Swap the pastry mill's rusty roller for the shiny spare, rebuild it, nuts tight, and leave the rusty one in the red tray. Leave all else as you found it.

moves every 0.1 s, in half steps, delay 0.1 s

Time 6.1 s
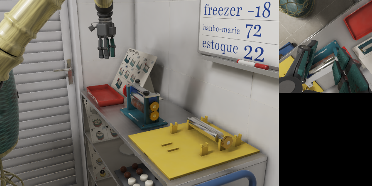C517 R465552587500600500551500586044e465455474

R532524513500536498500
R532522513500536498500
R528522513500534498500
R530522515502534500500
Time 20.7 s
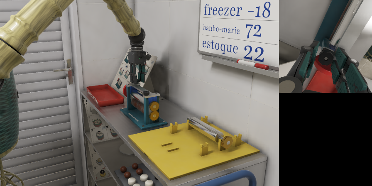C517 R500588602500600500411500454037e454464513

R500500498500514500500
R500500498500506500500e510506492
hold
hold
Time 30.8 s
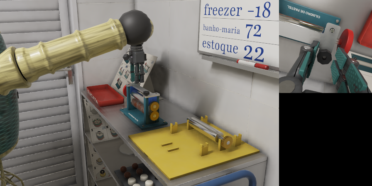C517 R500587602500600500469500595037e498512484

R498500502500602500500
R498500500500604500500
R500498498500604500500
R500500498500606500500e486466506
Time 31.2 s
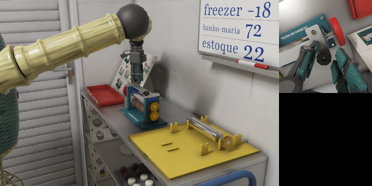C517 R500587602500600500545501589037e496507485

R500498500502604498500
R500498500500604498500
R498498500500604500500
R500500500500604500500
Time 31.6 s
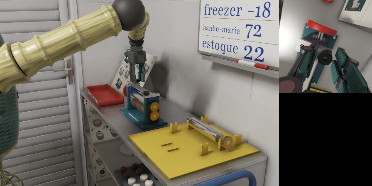C517 R500587602500600500595500530037e493500487

R500500500500604498500
R500500500500604498500
R500498500502606500500
R500498500502606500500
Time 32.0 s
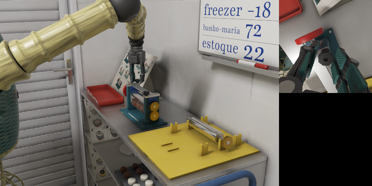C517 R500587602500600500588500453037e489493489

R500500498500608500500
R498500500500608500500e468456521
R498498502500610498500
R500498500500610498500
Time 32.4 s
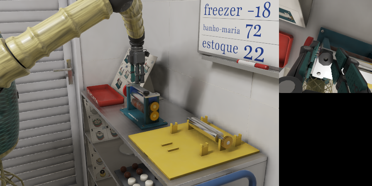C517 R500587602500600500535500406037e484486492

R500500498500608500500
R502498498500608500500
R500500500500610498500
R498498500500608498500
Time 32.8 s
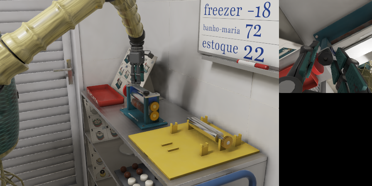C517 R500587602500600500455500411037e476478497

R498498500500592500500
R500498500500564500500e468476525
R502500500500538500477
R500500500500518500500
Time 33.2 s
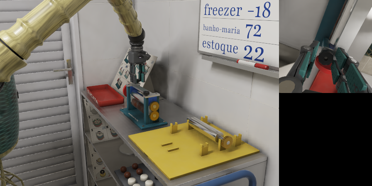C517 R500587602500600500411500455034e467470503

hold
hold
hold
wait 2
R500498500500454500500
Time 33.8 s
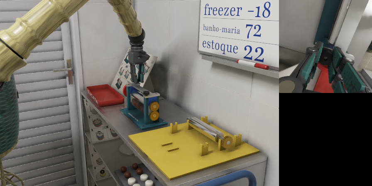C517 R500587602500600500410500457023e467470503

R500498502500408500500
R500498502500392500500
R500498502500390500500
R500498502500388502500
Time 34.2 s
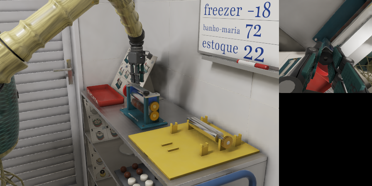C517 R500587602500600500445500417023e473475499

R500498502500390502500e538540475
R500498502500390502500
R500498502500388502500
R500498502500388502500
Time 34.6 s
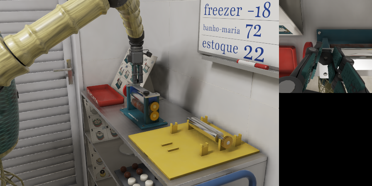C517 R500587602501600500534500406023e484486491

R500498504500388502500
R498498504500388502500
R498498504500390502500
R498498504500392500500
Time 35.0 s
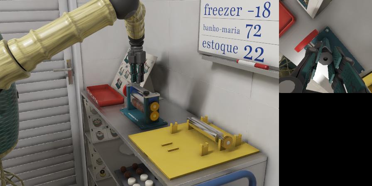C517 R500587602500600500592500462023e490495488

R498498504500394500500e516530492
R498498504500394502500
R498498504500394502500
R498498504498394502500
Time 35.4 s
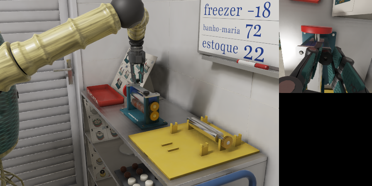C517 R500587601500600500592500540023e494502485

R498498504498394502500
R498498504500394502500
R498498504500396502500
R498498504500394502500
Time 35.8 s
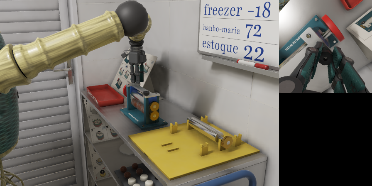C517 R500587601500600500537500593023e497508484

R498498504500394502500
R498498504500404500500
R498498504500426500500
R498498506500452500500
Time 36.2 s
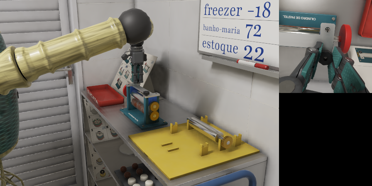C517 R500587601500600500465500594023e499513483

R498498506500476500500
R498498504500494500515
R498498504500500500514
R498498504
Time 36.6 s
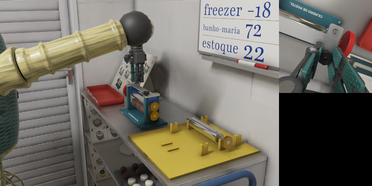C517 R500587602500600500451500587033e499514483

hold
R500500500500522500500
R500500500500564500500
R498498500500594500500
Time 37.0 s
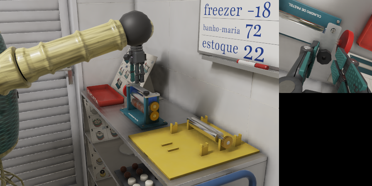C517 R500587602500600500463500593037e498513484

R498498500500604500500
R500500500500606500500
R500500500500604500500
R500500500500604500500
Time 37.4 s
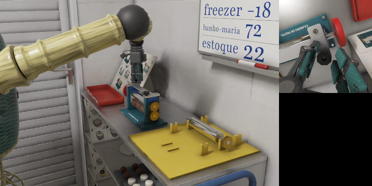C517 R500587602500600500530500595037e497508484

R500498500500604500500
R500498498500604498500
R498498500500604498500
R498498500500604500500e482464510
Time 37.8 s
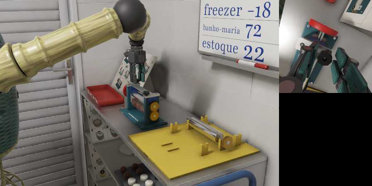C517 R500587602500600500593500537037e493500486

R500500500502604500500
R502498500500604498500
R500498500500606498500
R498498500500608500500
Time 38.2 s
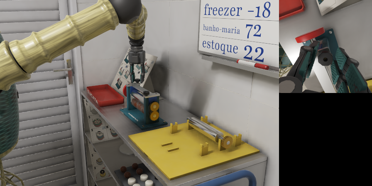C517 R500587602500600500595500469037e490495488

R498500500500610500500
R500500500500610498500
R500498500500610498500e466454519
R500498500502610498500
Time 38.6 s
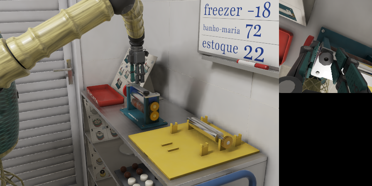C517 R500587602500600500532500405037e482484493

R500498500502608498500
R500498498500610500500
R500498498500608500500e455460531
R500498500500604500500
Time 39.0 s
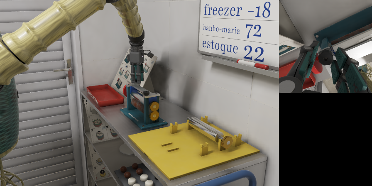C517 R500587602500600500451500413037e474475498

R498498500500582500500
R500500500500550498477
R502500500500526498500
R500500500500510500500
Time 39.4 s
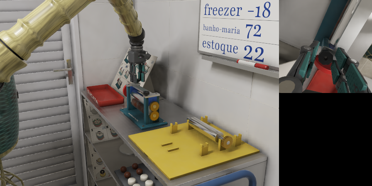C517 R500587602500600500415500447034e469471501

R502500500500504500500
hold
hold
R500500502500452500500
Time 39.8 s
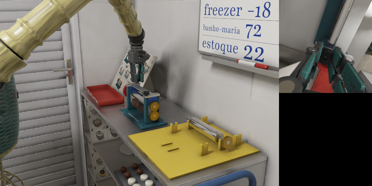C517 R500587602500600500412500452023e468471502

R500500502500406500500
R500500502500390502500
R500500502500388502500e542540473
R500500502500390502500
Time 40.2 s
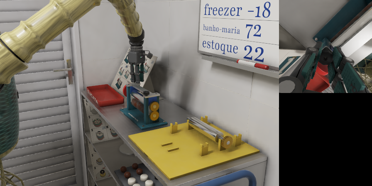C517 R500587602500600500459500409023e477478496

R500500502498388502500
R500500502498388502500
R500500502500390502500
R498500502500388502500
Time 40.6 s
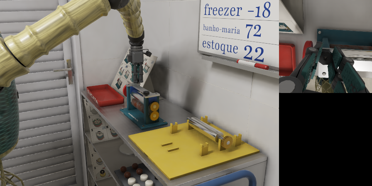C517 R500587602500600500530500404023e483485492

R498500504500388502500
R498498504498392502500
R498498504498392502500
R498498504500394502500
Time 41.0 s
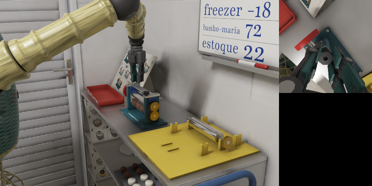C517 R500587602500600500594500466023e491496487

R498498504500394502500e516530490
R498498504500394502500
R498496504500394502500
R498496504500394502500
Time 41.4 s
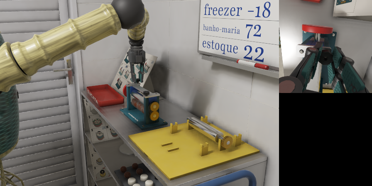C517 R500587602501600500594500534023e493501486

R498494504500394502500
R498494504500402502500
R498492504500412502500
R498492504500436502500
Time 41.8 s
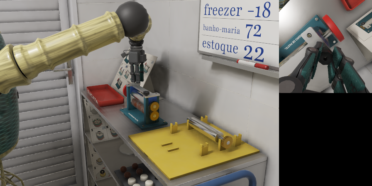C517 R500587601501600500537500593023e497508484

R498492504500472502500
hold
R498498504500498500500
hold
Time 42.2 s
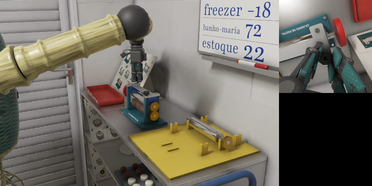C517 R500586602500600500517500598023e497509484

hold
R498492504
R498482504
R498472502
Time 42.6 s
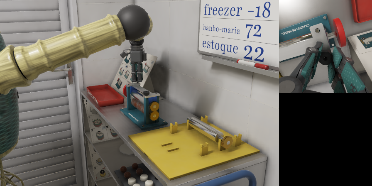C517 R500585602500600500517500599023e497509484

R498470502
R498478500
hold
hold
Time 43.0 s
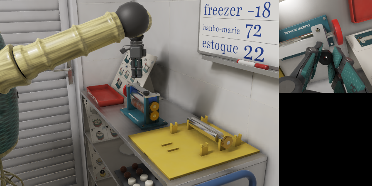C517 R500580602500600500517500599023e496507483

R500500500
R502498488500506500500
R505498472500514500500
R509498448500524500500
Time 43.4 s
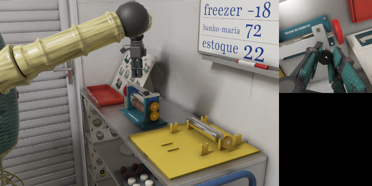C517 R500580600500600500520500598023e497506481

R511496430500534500500
R511496424500536500500
R511496424498536500500
R511496424498538500500
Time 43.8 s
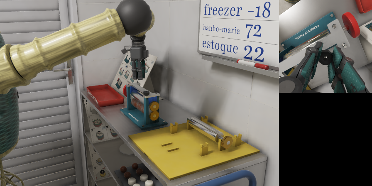C517 R503579585501600501543499590023e498502465

R513496424498538502500
R513496422500538502500
R513496422500538500500
R511496422498536500500
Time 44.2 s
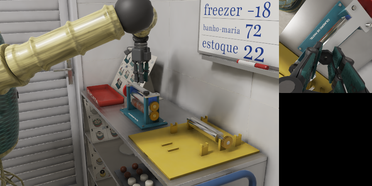C517 R506579568500600501567499574023e498500449

R511498424498536500500
R511498424498538500500
R513498424500538500500
R513504430500536500500
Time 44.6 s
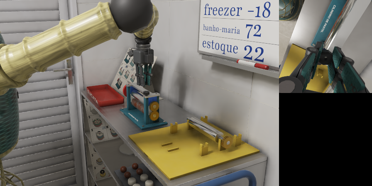C517 R509579551500600500585500552023e496498432

R509512438498534500500
R507518448498526500500
R507526454500522500500
R509548448500524500500
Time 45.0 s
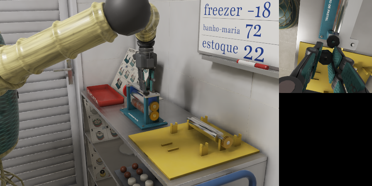C517 R511582538500600500595500531023e495500421

R509572442500526500500
R509588444500524500500
R507596454500522500500
R502600474e512544490
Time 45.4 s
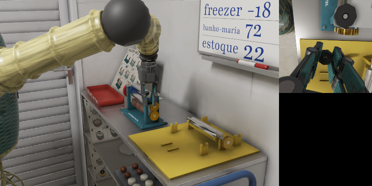C517 R513598526500600500599500513023e495507413

R500602492500504500500e518546508
R500592500e518540516
R498572502e514530514
R498548500
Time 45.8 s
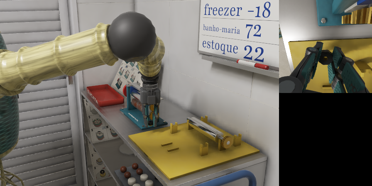C517 R514619524500600500600500509023e499516416

R498526498
R498512500
hold
hold
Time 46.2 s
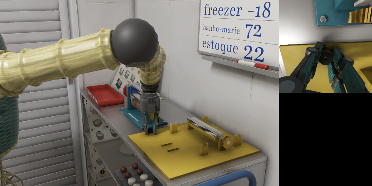C517 R513624524500600500600500509023e499517416

R498502502
R498502502500500500521
hold
hold
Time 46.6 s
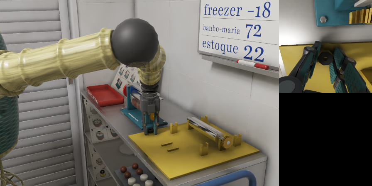C517 R513625524500600500600500509040e499517416

hold
R500494500
R500478500
R500460500
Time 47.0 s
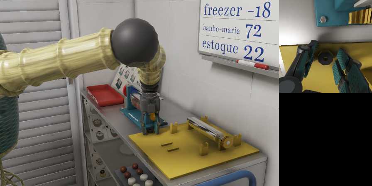C517 R513623524500600500600500509044e499516416

R498434500
R498416502
R500404504
R500400506
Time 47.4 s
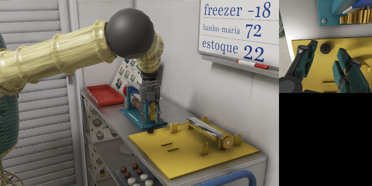C517 R513606524500600501600500509044e496509412

R498400518e486462502
R495406530e492466516
R495432532498502500500
R498462526498508500500
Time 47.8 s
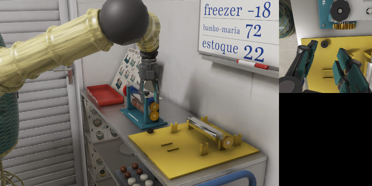C517 R512586529500600500600499509044e493502414

R498480518500520500500
R498486514500530500500
R498488514500534500500
R498488516500536500500
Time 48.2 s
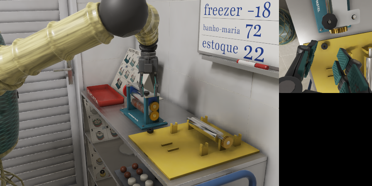C517 R512583533500600500599500489044e493498418

R498488518500538500500
R498488518500538500500
R498488518500538500500
R498490518500538500500
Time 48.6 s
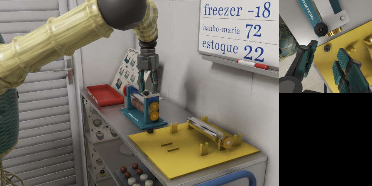C517 R512580536500600500592500461044e492494422

R496490520500538500500
R496492520500538500500
R498492522500538498500
R498492522500538498500
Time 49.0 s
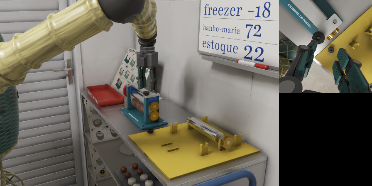C517 R511578541500600500577500436044e491490427

R498492524500538500500
R496494524500538500500
R496496524500536500500e500490524
R496496524500534500500e500492522
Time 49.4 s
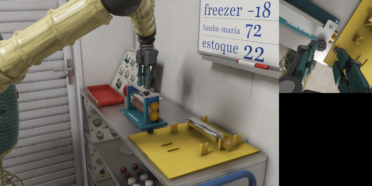C517 R511577545500600499558500419044e491487431

R498496520500528500500
R498498514502520498500
hold
R498498500500502500500
